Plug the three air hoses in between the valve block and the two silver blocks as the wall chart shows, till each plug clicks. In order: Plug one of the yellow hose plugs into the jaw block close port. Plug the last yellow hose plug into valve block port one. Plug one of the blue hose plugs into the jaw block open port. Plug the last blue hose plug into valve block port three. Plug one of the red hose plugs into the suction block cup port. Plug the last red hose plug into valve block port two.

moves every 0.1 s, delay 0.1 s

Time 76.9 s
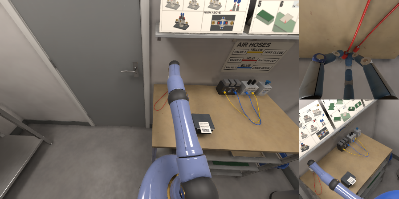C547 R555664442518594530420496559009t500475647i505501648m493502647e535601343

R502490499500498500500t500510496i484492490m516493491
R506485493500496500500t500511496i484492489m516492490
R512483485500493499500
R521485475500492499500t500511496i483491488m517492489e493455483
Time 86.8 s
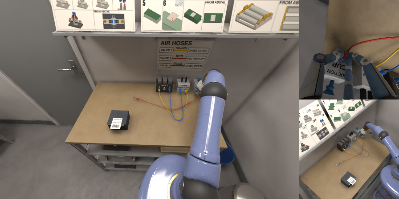C547 R604665425503593538400501506007t500477646i505501648m494501647e565583333

Rt500494499
Rt500495498i503504500
Rt500493499
Rt500496501i500500499
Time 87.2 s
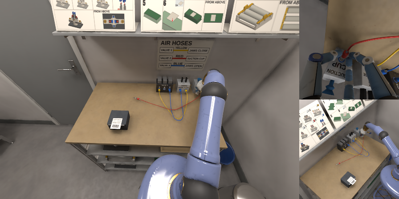C547 R604665425503593538400501506015t500472644i508504648m493504647e565583333

Rt500497502i499499498
Rt500500502i499499499
hold
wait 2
R500501500503499499500
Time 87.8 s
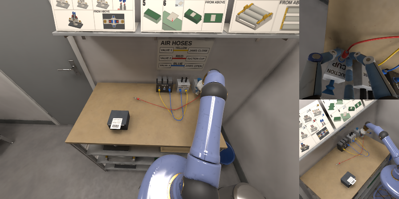C547 R604665425503593538400501506017t500468647i508504647m493504647e565583333

R500503499506498498500
R500504497507498498500e498487493
R500503497507498498500
R500502498505498498500
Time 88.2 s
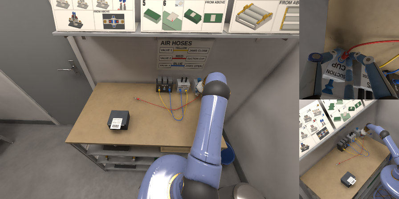C547 R604666425504589546400503503017t500468647i508504647m493504647e565580331

R500501498503499499500
hold
R500500499501500500500
hold
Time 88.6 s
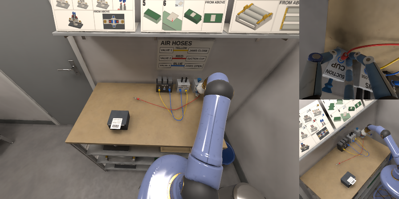C547 R604667425505587549400504502017t500468647i508504647m493504647e565577329

R500500500
Rt500503500i496498499m504498499
Rt500505500
Rt500505500
Rt500505500
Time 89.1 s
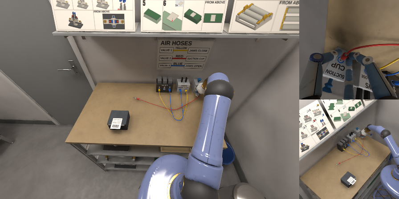C547 R604667425505587550400504502013t500471647i507503647m494503647e565577329

Rt500505500m503499499
Rt500505500
Rt500511495i484492489m516491489
Rt500522489i471484476m529484475
R500500501t500531481i462479461m538479460
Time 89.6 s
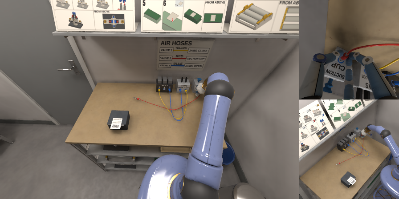C547 R604667424505587550400504502009t500476647i506503647m494503647e565577329

R500499504i464480463m537480462
R500499507i464481463
R499499508t500529483
R499499510
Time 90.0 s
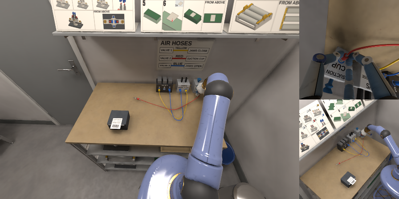C547 R604667426505587549400504502006t500478645i506501646m496502646e565578330

R499499511t500528484
R499499512
R499499512
R498499511
